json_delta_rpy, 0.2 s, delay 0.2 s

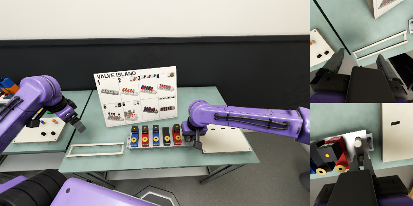R 409 -77 65, 0 0 -100, 29 -96 0, 16. L 311 436 148, 0 0 -100, -32 -95 0, 92. Base. Head 14 49. Camera 125 19 608, 64 16 -75, 25 -97 0

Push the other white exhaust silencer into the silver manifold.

{"right": {"position": {"x": -0.7, "y": -1.2, "z": -4.5}, "grip": 0.00}}
